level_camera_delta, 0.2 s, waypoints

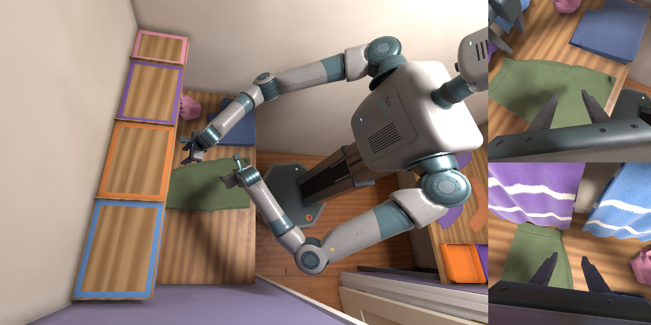R -98 1050 408, -42 91 1, 1 -1 100, 60. L 111 1057 328, -21 93 32, 84 0 55, 61. Base. Camera 1202, 16 92 35, 98 -17 0

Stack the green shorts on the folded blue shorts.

R500501500 L486518480497512499502 B500500500
